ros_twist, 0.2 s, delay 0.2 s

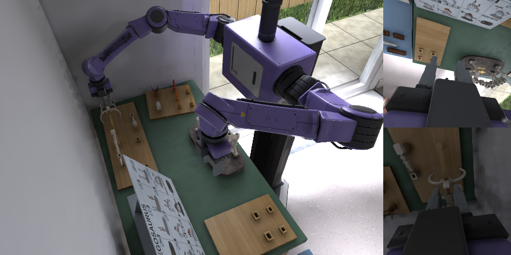R 636 -364 922, -1 0 -100, 99 -12 -1, 28. L 459 320 1151, 0 0 -100, 0 -100 0, 40. Base. Camera 707 721 1822, -29 -61 -74, -89 46 -4

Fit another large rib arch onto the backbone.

right_twist: {linear: {x: 0.001, y: -0.001, z: -0.006}, angular: {x: 0.00, y: 0.00, z: 0.00}}
right_gripper: {position: 0.028}
left_twist: {linear: {x: 0.000, y: 0.000, z: 0.000}, angular: {x: 0.00, y: 0.00, z: 0.00}}
left_gripper: {position: 0.040}
cmd_vel: {linear: {x: 0.000, y: 0.000}, angular: {z: 0.00}}
